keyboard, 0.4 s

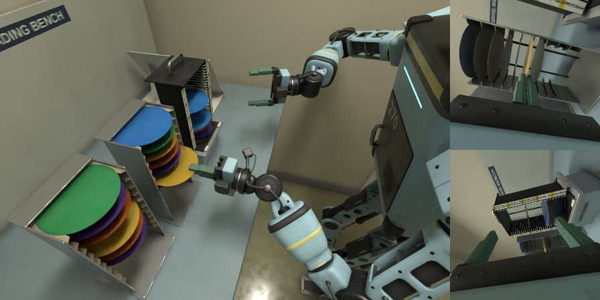R 77 434 695, -100 0 -6, 0 100 0, 110. L -108 488 388, -95 0 32, 0 100 0, 0. Base. Camera 694, -3 73 68, 100 4 0

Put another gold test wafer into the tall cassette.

L> d63 f1 s20
